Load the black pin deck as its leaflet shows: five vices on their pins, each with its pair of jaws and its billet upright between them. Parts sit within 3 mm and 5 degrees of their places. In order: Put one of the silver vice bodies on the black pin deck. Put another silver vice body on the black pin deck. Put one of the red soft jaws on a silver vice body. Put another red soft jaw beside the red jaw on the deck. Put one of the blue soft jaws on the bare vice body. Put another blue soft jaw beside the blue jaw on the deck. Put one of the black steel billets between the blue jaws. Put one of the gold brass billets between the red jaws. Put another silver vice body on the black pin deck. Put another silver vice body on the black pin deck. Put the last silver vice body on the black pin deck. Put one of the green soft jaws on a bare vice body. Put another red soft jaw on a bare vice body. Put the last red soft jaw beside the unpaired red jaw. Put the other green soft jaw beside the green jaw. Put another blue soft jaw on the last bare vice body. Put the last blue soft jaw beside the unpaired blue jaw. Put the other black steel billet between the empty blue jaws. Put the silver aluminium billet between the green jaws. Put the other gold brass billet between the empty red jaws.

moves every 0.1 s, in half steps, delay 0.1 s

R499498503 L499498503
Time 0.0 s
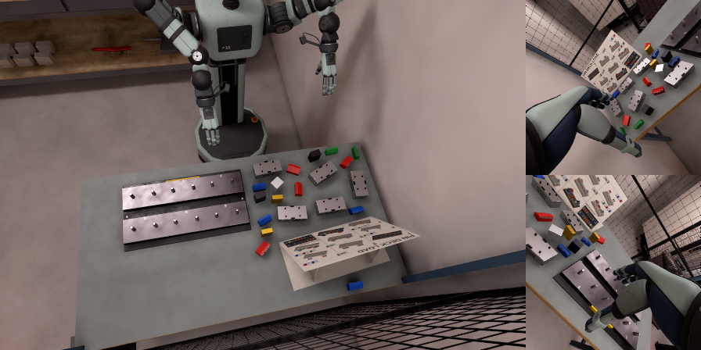C566 R470749401500600500523500403081t513490603i518589604m503590605r489590602e419671470 L569725444500600501477499597081t513510603i518411604m503411605r489410602e589682528

R498492501 L497492504
R498478501e501484497 L496478502e498480496
R497464504e501466497 L496462502e498464496
R497456504e501456497 L496454502e500456496
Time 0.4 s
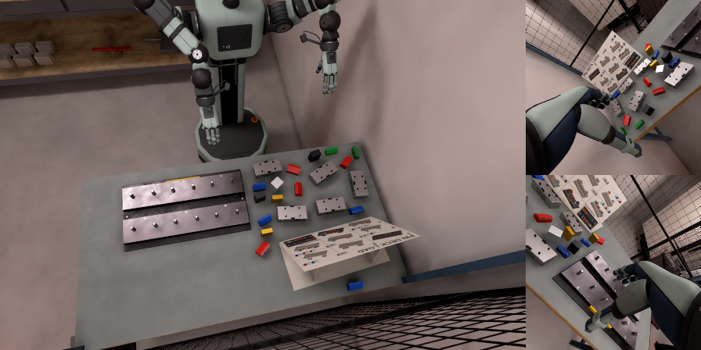C566 R470746401500600500523500403081t513490603i518589604m503590605r489590602e419669471 L569722444500600501477499597081t513510603i518411604m503411605r489410602e589681528

R497460504e503460496 L497460504e501460497
R498472501e502470495 L499472503e501470497
hold
hold
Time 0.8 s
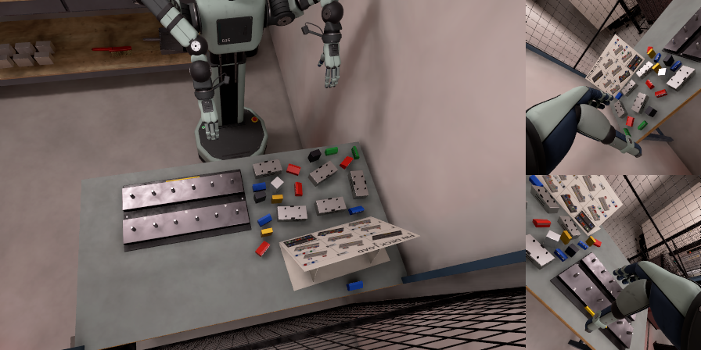C566 R470739401500600500523500403081t513490603i518589604m503590605r489590602e419661471 L569715445500600501477499597081t513510603i518411604m503411605r489410602e589672528

L498500501
hold
R497496504
B501500498
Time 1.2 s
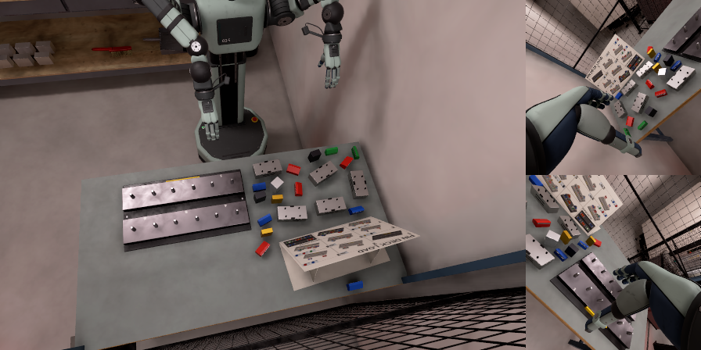C566 R470739401500600500523500403081t513490603i518589604m503590605r489590602e419661470 L569715444500600501477499597081t513510603i518411604m503411605r489410602e589672528

B505500492
B511499481
B518498469
B524497458
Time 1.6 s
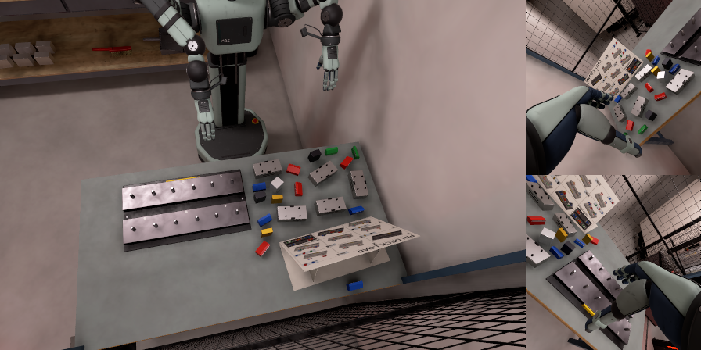C566 R466738400500600499519499402081t513490603i518589604m503590605r489590602e417661470 L566715439500600500481500598081t513510603i518411604m503411605r489410602e589672523

B530497449
B535496440
B540495432
B543494426
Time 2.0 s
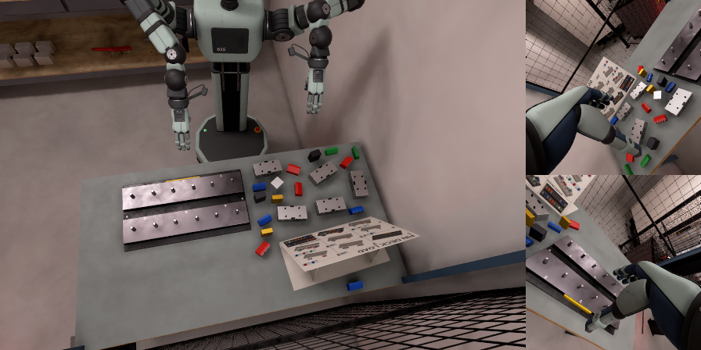C566 R444739389500600500503500400081t513490603i518589604m503590605r489590602e409661467 L549715412500600501496499600081t513510603i518411604m503411605r489410602e586672495

B544494423
B546494420
B547493419
B546493420
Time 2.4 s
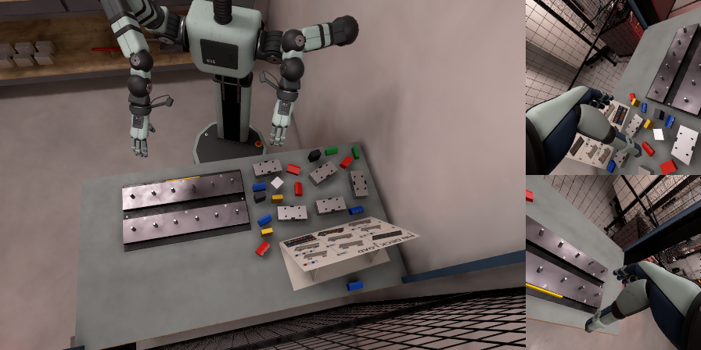C566 R411739382500600500480500402081t513490603i518589604m503590605r489590602e395661466 L519715380501600501519499598081t513510603i518411604m503411605r489410602e574672453

B544494423
B542495427
B538495433
B534495441
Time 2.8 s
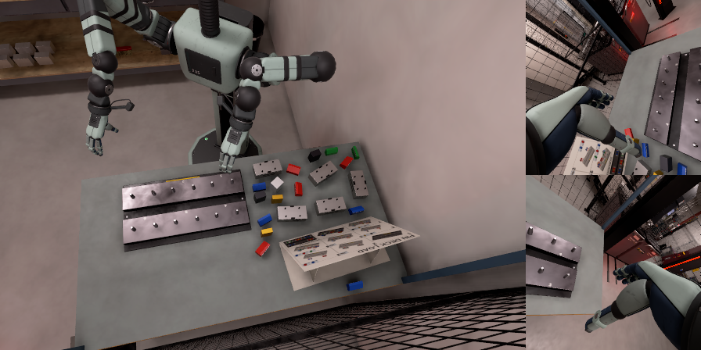C566 R378739382500600500459500409081t513490603i518589604m503590605r489590602e381661468 L483715356501600501541499591081t513510603i518411604m503411605r489410602e553672415

B529496450
B523498460
R503498505 B517499469
B511499482
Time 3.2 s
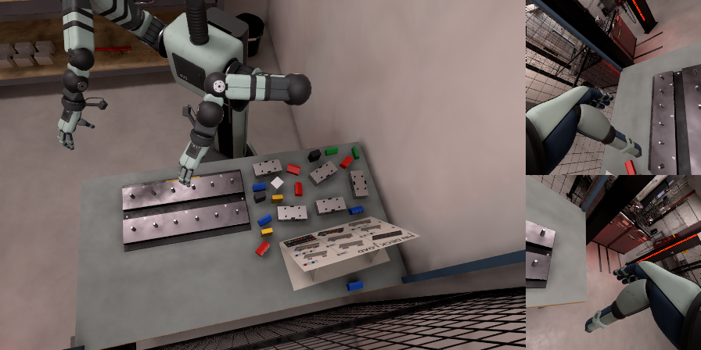C566 R358739386500600500447500415081t513490603i518589604m503590605r489590602e372661471 L457715346501600500553499585081t513510603i518411604m503411605r489410602e533672392

hold
hold
hold
hold
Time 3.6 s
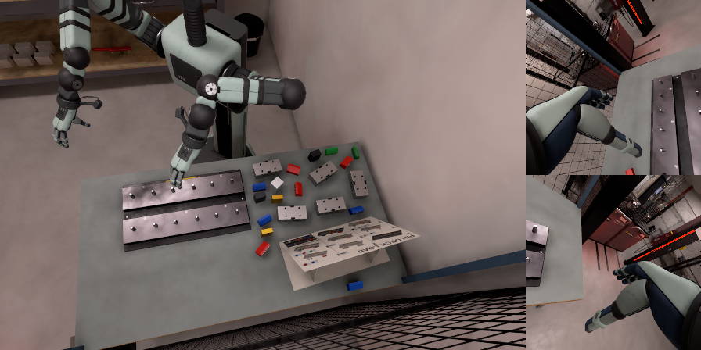C566 R355739387500600500445500417081t513490603i518589604m503590605r489590602e370661472 L454715345501600500555499584081t513510603i518411604m503411605r489410602e529672388

hold
hold
hold
hold
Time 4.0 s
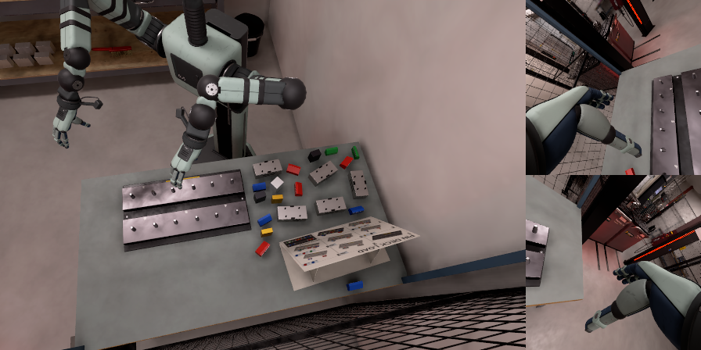C566 R355739386500600500445500417081t513490603i518589604m503590605r489590602e370661471 L454715345501600500555499584081t513510603i518411604m503411605r489410602e529672388

hold
L502488504t500498501i500502501m500502500r500502500
L500474504t500496501i500505501m500505500r500505500
L499452503t500496501r500505500
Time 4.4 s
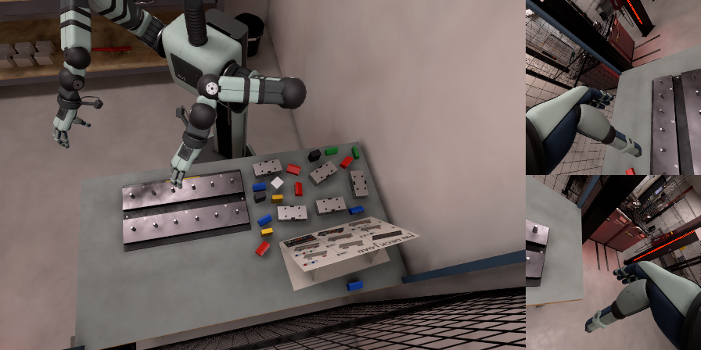C566 R355739387500600500445500417081t513490603i518589604m503590605r489590602e370661472 L454713345501600500555499584081t513509604i518413605m503412605r490412602e528671388

L499430503t500496501i500505500m500505500r500505500
L500412504t500496500i500503500m500501500r500505500
L501408506t500488502i500506501m500503500e464454540
L501416506t500499500i500501500m500501500r500501500e464454545
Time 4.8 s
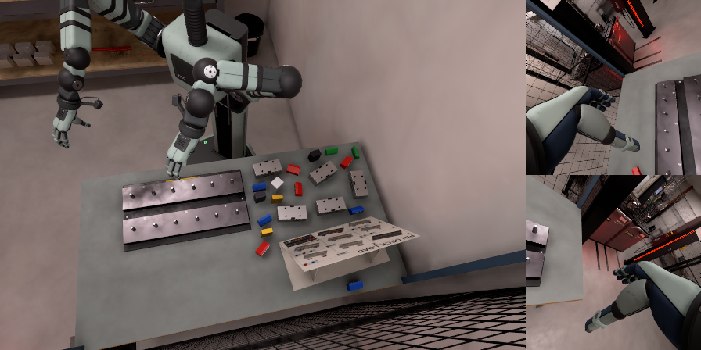C566 R355739387500600500445500417081t513490603i518589604m503590605r489590602e370661471 L454698345501600501555499584074t513504605i518418605m503416605r490418602e525666392

L500432504t500499500i500501500r500501500e467460541
L501452502t500487500i500508500m500504500e473474527
L501472502t500502499i500499500m500501500
L501486502t500497500i500502500m500502500
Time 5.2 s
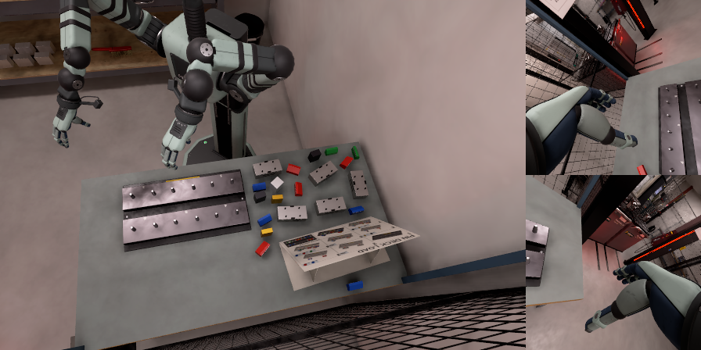C566 R355739387500600500445500417081t513490603i518589604m503590605r489590602e370661471 L454686345501600500555499584061t513495606i518424606m503419605r490419602e519658401

Lt500508499i500495499
hold
Li500497500
hold
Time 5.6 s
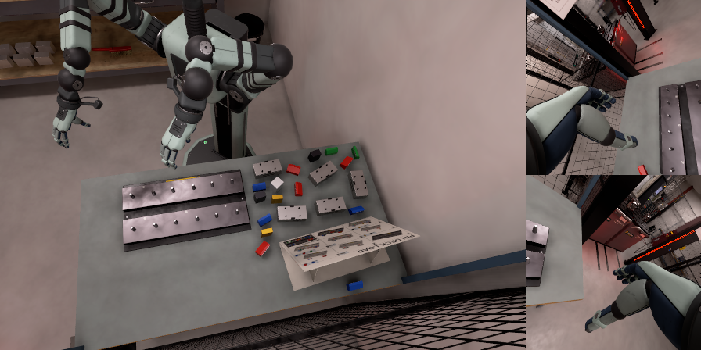C566 R355739387500600500445500417081t513490603i518589604m503590605r489590602e370661471 L454685345501600500555499584068t513501605i518420605m503420605r490419602e518657402

hold
hold
L500498504
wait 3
L502500504 B500501503
B499505510
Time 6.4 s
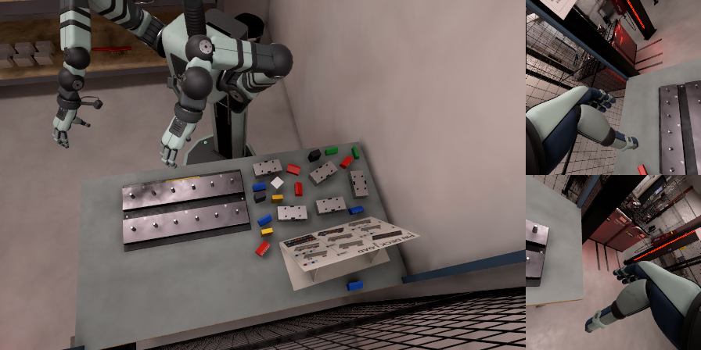C566 R355739387500600500445500417081t513490603i518589604m503590605r489590602e370661471 L454685345501600500554499584070t513502605i518419606m503420605r490419602e518657402

B498510522
B497516534
B496521545
B495526555
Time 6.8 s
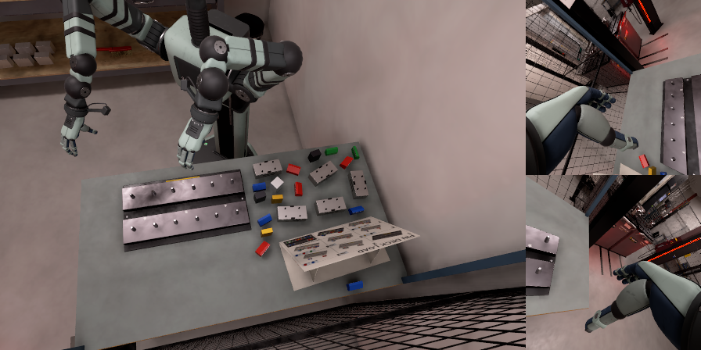C566 R366739377501600500451500413081t513490603i518589604m503590605r489590602e374661465 L467685344502600500548499588070t513502605i518419606m503420605r490419602e526657404

B495529563
B494532570
B493534575
B492536580
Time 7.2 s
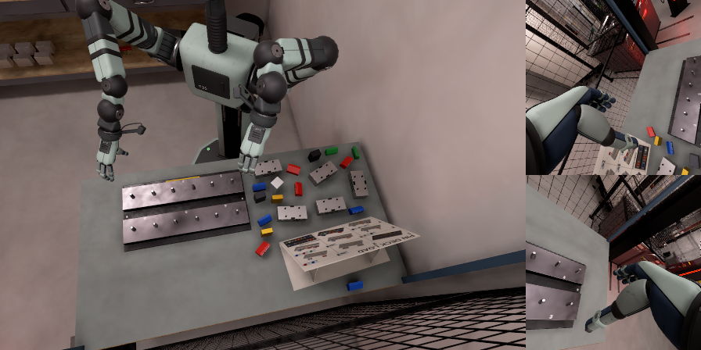C566 R400739356500600500469500405081t513490603i518589604m503590605r489590602e389661445 L506685342501600501531499595070t513502605i518419606m503420605r490419602e549657412

B491537581
B492536580
B492536579
B493534575
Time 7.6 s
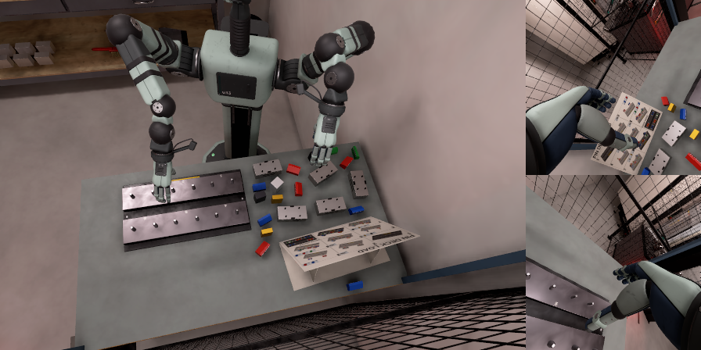C566 R445739340500600500492500400081t513490603i518589604m503590605r489590602e413661424 L552685352501600501507499600070t513502605i518419606m503420605r490419602e577657429

R496500502 B493531567
B495527559
B495523552
B497518541
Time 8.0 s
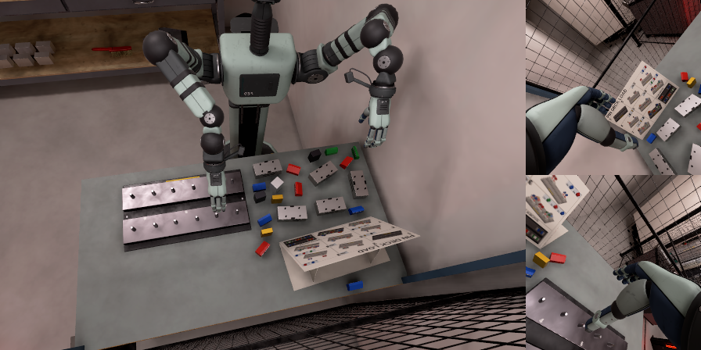C566 R484739335500600500511500401081t513490603i518589604m503590605r489590602e438661411 L587685367500600501488499599070t513502605i518419606m503420605r490419602e597657449

B498513530
B499508517
hold
hold
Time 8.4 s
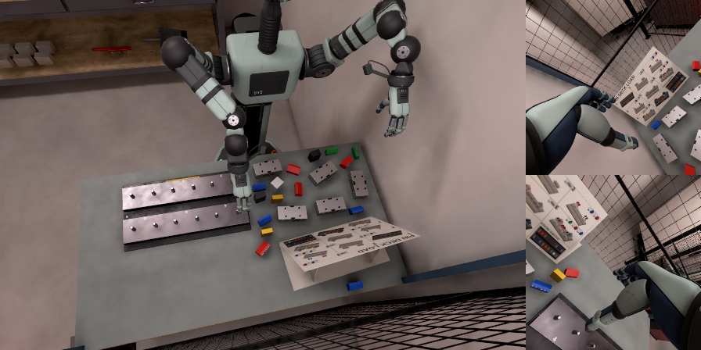C566 R500739335500600500519500402081t513490603i518589604m503590605r489590602e450661406 L600685375500600501480499598070t513502605i518419606m503420605r490419602e605657459

hold
hold
hold
hold
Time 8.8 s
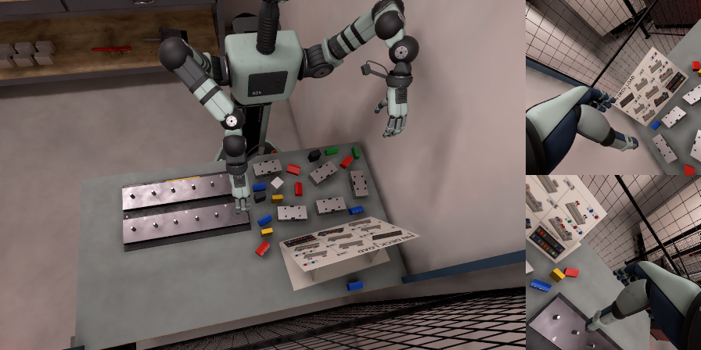C566 R498739335500600500519500402081t513490603i518589604m503590605r489590602e450661406 L598685374501600501481499598070t513502605i518419606m503420605r490419602e605657459

hold
hold
hold
L501510502500494500500
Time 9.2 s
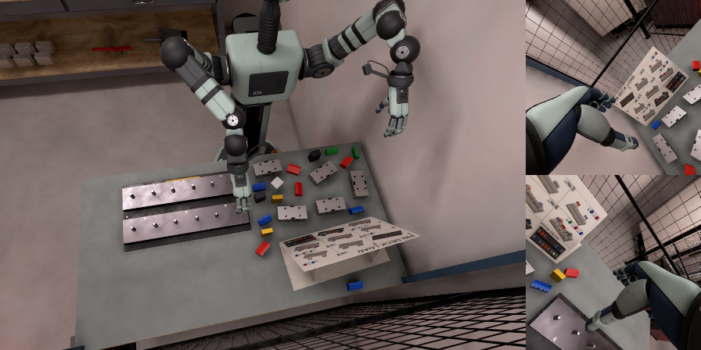C566 R499739335500600500519500402081t513490603i518589604m503590605r489590602e450661406 L599685374500600501481499598070t513502605i518419606m503420605r490419602e605657459

L508524503500486500500
L518546505500472500500
L527568505500458500500
L533588504500448500500e513510494
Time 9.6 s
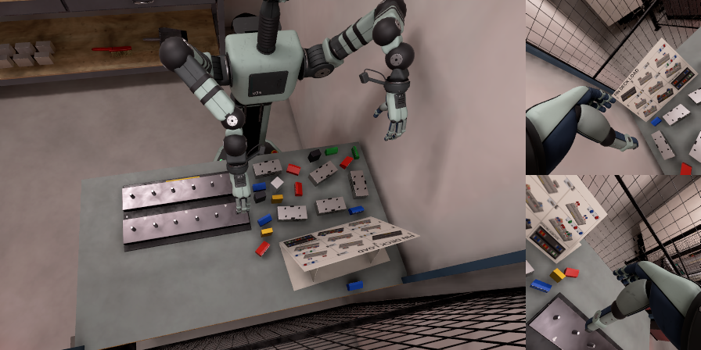C566 R499739335500600500519500402081t513490603i518589604m503590605r489590602e450661406 L602692375500600501466499594070t513502605i518419606m503420605r490419602e607659459

L535598503500444500500e507506488
L533604504500444500500e496500479
L533604504500444500500e493500468
L533606504498444501500e483500457
